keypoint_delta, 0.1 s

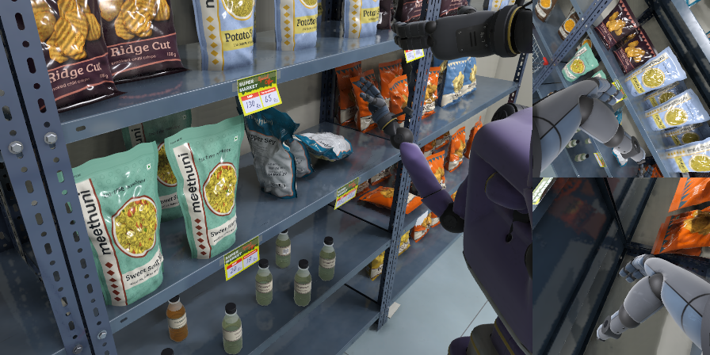R 306 384 1344, -80 -60 3, 14 -14 98, 83, tips 17 -11 104, 26 92 107, 7 92 107. L 258 95 702, -5 2 100, 95 -31 5, 83, tips 17 11 104, 26 -92 107, 7 -92 107. Camera 1547, 0 46 89, 100 1 0

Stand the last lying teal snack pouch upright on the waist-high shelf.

R520499498502499500502497499t500499500i500501500m500500500 L500500500
